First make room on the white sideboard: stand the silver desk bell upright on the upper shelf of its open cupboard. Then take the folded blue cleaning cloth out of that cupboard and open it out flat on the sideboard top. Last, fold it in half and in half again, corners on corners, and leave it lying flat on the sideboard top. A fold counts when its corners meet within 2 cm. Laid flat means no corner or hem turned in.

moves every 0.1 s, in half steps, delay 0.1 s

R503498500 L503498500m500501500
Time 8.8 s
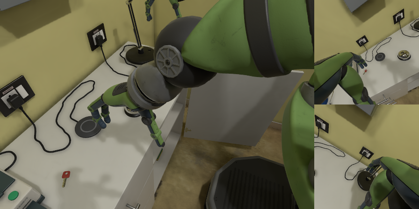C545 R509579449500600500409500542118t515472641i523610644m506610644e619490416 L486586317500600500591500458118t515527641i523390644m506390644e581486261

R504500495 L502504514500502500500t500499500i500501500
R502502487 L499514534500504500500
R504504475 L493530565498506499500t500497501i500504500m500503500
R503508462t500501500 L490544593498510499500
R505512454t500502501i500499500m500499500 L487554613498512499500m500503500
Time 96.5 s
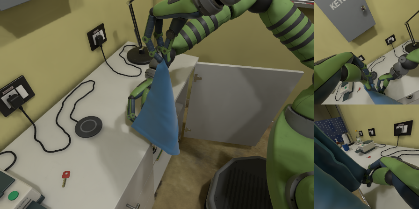C545 R493626354519569431404500474000t515560643i523553639m505551635e588553432 L505562355484598507590518459000t511470646i524460643m505454645e591515260

Rt497450503
Rt499449503
Rt497450503
Rt499449503
Rt497450503
Rt499449503
Rt497450503
Rt499449503
Rt497450503
Rt499449503
Rt497450503
Rt499449503
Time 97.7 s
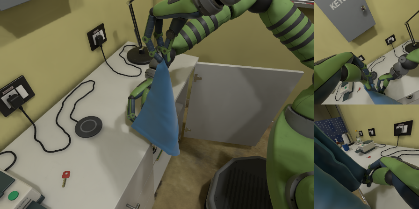C545 R493626354519569431404500474000t515560643i523553639m505551635e588553432 L505562355484598507590518459000t511470646i524460643m505454645e591515260

Rt497450503
Rt499449503i500523504
Rt497450503
Rt499449503
Rt497449503i500523504
Rt498449503i500523505
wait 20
Rt500466503i500509505m501506508
Rt499462504i500505504m501509508
Rt498457503i501512504m501515508
Rt499456503i502520504m501519507
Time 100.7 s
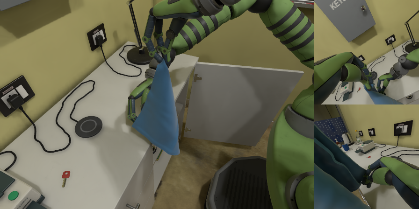C545 R493626354519569431404500474000t515557644i523550640m505547636e588553432 L505562355484598507590518459000t511470646i524460643m505454645e591515260

Ri499521504m501526508
Rt497447502i500530504m501534508
Rt496438501i500528505m501531508
Rt499438501i501530505m501534506
Rt503472495i499517500m501516500
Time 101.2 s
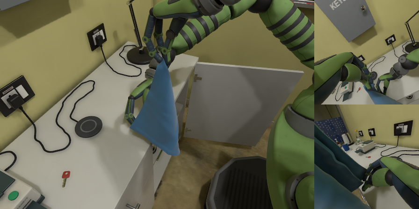C545 R493626354519569431404500474040t512519648i524573644m505575643e588553432 L505562355484598507590518459000t511470646i524460643m505454645e591515260

hold
Rm500504501
Ri500502500
hold
hold
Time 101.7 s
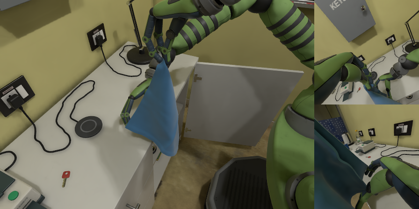C545 R493626354519569431404500474083t515492643i523590644m506591644e588553432 L505562355484598507590518459000t511470646i524460643m505454645e591515260

hold
hold
hold
hold
hold
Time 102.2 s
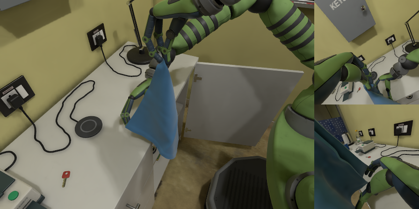C545 R493626354519569431404500474083t515492643i523591644m506591644e588553432 L505562355484598507590518459000t511470646i524460643m505454645e591515260

hold
hold
hold
hold
hold
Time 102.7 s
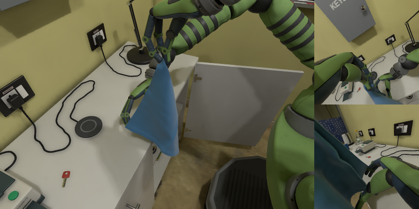C545 R493626354519569431404500474083t515492643i523591644m506591644e588553432 L505562355484598507590518459000t511470646i524460643m505454645e591515260

hold
hold
hold
hold
hold
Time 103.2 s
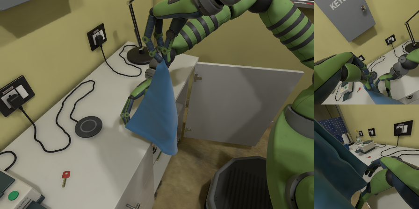C545 R493626354519569431404500474083t515492643i523591644m506591644e588553432 L505562355484598507590518459000t511470646i524460643m505454645e591515260

hold
hold
hold
hold
hold
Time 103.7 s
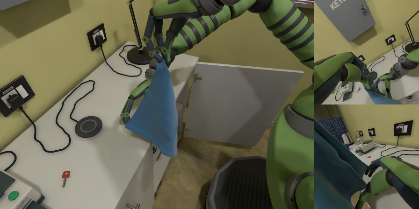C545 R493626354519569431404500474083t515492643i523591644m506591644e588553432 L505562355484598507590518459000t511470646i524460643m505454645e591515260

hold
hold
hold
hold
hold
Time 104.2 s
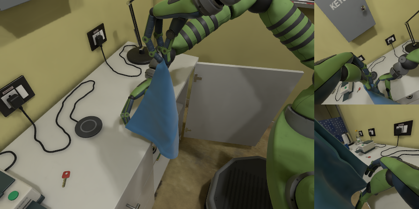C545 R493626354519569431404500474083t515492643i523591644m506591644e588553432 L505562355484598507590518459000t511470646i524460643m505454645e591515260

hold
hold
hold
hold
hold
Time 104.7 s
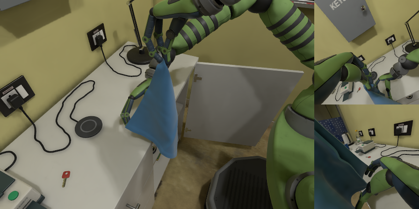C545 R493626354519569431404500474083t515492643i523591644m506591644e588553432 L505562355484598507590518459000t511470646i524460643m505454645e591515260

hold
hold
hold
hold
hold
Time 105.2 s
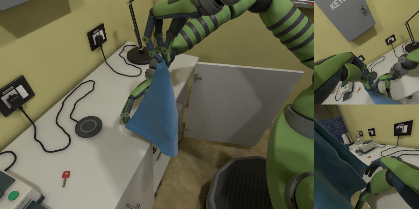C545 R493626354519569431404500474083t515492643i523591644m506591644e588553432 L505562355484598507590518459000t511470646i524460643m505454645e591515260

hold
hold
hold
hold
hold
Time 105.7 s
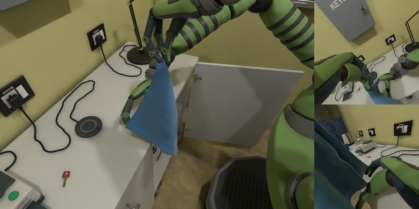C545 R493626354519569431404500474083t515492643i523591644m506591644e588553432 L505562355484598507590518459000t511470646i524460643m505454645e591515260

hold
hold
hold
hold
hold
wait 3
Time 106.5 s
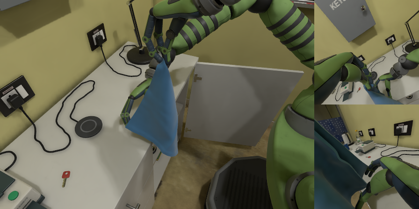C545 R493626354519569431404500474083t515492643i523591644m506591644e588553432 L505562355484598507590518459000t511470646i524460643m505454645e591515260

hold
hold
hold
hold
hold
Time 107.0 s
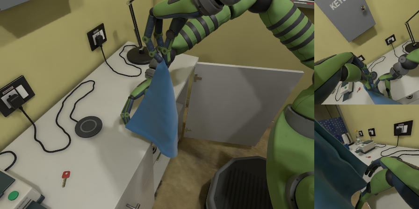C545 R493626354519569431404500474083t515492643i523591644m506591644e588553432 L505562355484598507590518459000t511470646i524460643m505454645e591515260

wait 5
R505498496t500505501i500495500m500494500
R506498495t500511502i500489500m500489500
R506498495t500512502i500488500m500488500
R505498496t500512502i500488500m500488500
Rt499512502i500488500m500488500
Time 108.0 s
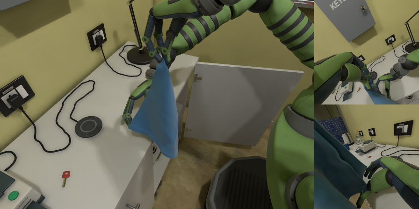C545 R493627354519569431404500474063t515502645i523581644m506580644e589553432 L505562355484598507590518459000t511470646i524460643m505454645e591515260

Rt499512501i500487500m500487500
Rt500510500i500489500m500489500
Rt500503500i500494500m500494500
Rt500504500i500497500m500497500
Rt500510501i499493498m500496499
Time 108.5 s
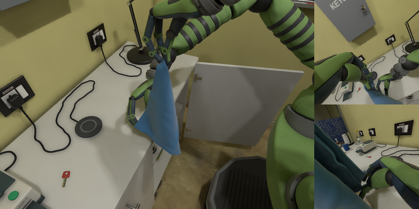C545 R493627354519569431404500474030t515518647i523563644m506563644e589553432 L505562355484598507590518459000t511470646i524460643m505454645e591515260

Rt501520500i499487495m500493497
Rt500499499i500501500m500501500
Rt500492499
hold
hold
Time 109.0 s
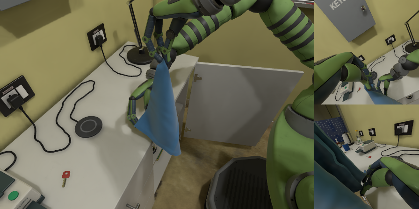C545 R493626354519569431404500474021t515524647i523559643m506561643e589553432 L505562355484598507590518459000t511470646i524460643m505454645e591515260

hold
hold
hold
hold
hold
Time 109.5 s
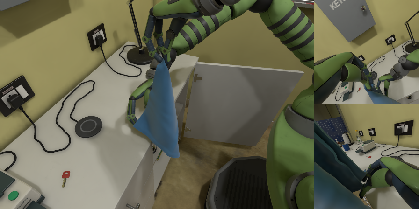C545 R493627354519569431404500474025t515521647i523561644m506562644e589553432 L505562355484598507590518459000t511470646i524460643m505454645e591515260

hold
hold
hold
hold
hold
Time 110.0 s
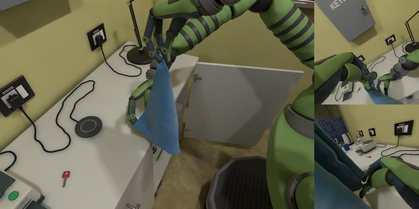C545 R493627354519569431404500474025t515521647i523561644m506562644e589553432 L505562355484598507590518459000t511470646i524460643m505454645e591515260

hold
hold
hold
hold
hold
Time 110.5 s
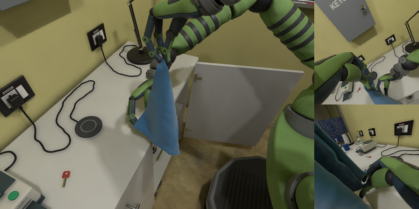C545 R493627354519569431404500474025t515521647i523561644m506562644e589553432 L505562355484598507590518459000t511470646i524460643m505454645e591515260

hold
hold
hold
hold
hold
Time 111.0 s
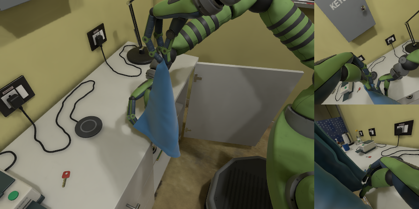C545 R493627354519569431404500474025t515521647i523561644m506562644e589553432 L505562355484598507590518459000t511470646i524460643m505454645e591515260

hold
hold
hold
hold
hold
